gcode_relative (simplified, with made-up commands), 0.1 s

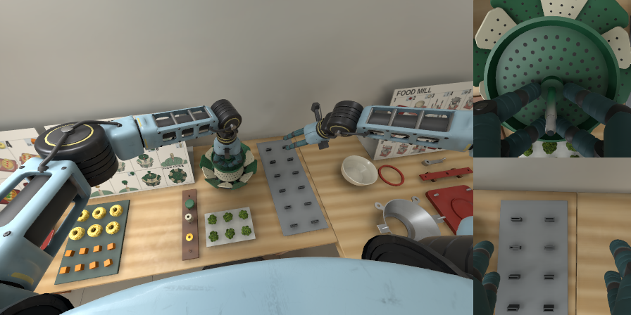R 495 -320 174, 42 2 -91, 4 -100 0, 112, tips 18 -66 131, 19 65 131, -19 65 132, -19 -65 131. L 472 -35 137, 1 0 -100, -13 -99 -1, 19, tips 19 17 131, 19 -18 131, -19 -8 127, -19 7 127. Base. Head -9 57. Camera 123 -13 702, 53 -8 -84, -15 -99 0

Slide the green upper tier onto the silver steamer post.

T2 G91 G1 X0.0 Y0.0 Z0.0 A0.0 B0.0 C0.0 S24.7
T2 M100 (thumb) 0.0 2.2 0.0
T2 M100 (index) 0.0 -2.0 0.2
T2 M100 (middle) 0.0 -2.0 0.5
T2 M100 (ring) 0.0 2.0 0.5
